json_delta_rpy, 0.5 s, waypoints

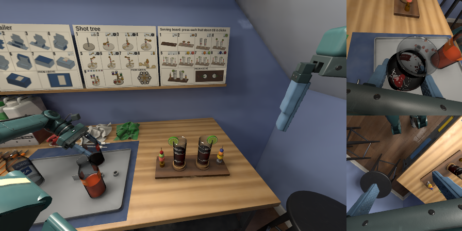R 338 -101 406, 0 0 -100, 0 100 0, 110. L 348 556 101, 23 -71 -67, -95 -31 0, 57. Base. Head 26 29. Camera 111 40 509, 79 38 -48, 43 -90 0

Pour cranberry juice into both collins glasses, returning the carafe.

{"right": {"position": {"x": -0.1, "y": -0.3, "z": 0.0}}, "left": {"position": {"x": -0.3, "y": -0.8, "z": -7.8}, "rotation": {"roll": -0.1, "pitch": 0.3, "yaw": 0.1}, "grip": 0.42}}
